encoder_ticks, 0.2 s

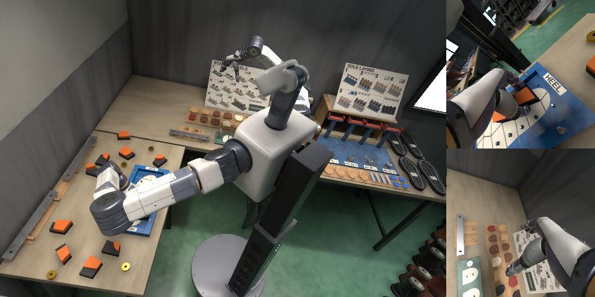R joints 72 62 -42 112 -112 95 -141, 538 -317 377, 0 0 -100, 100 0 0, 96, tips 15 -12 123, 21 106 124, 4 106 125, -13 107 122, -28 104 102. L joints 55 74 -85 98 111 -88 -130, 317 381 39, -6 -5 -100, 85 53 -8, 45, tips 15 -17 124, 24 -77 125, 6 -77 125, -10 -40 63, -21 -39 57. Torso joints 756. Camera -276 712 1066, 43 -59 -68, -70 -70 16
2873,2751,1565,3321,770,3131,442,96,15,-12,123,21,106,124,4,106,125,-13,107,122,-28,104,102,2672,2888,1086,3163,3306,1048,566,45,15,-17,124,24,-77,125,6,-77,125,-10,-40,63,-21,-39,57,756

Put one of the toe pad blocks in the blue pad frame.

2873,2751,1564,3321,770,3131,442,96,15,-12,123,21,106,124,4,106,125,-13,107,122,-28,104,102,2672,2888,1086,3163,3306,1048,566,45,15,-17,124,24,-77,125,6,-77,125,-10,-40,66,-22,-39,59,756
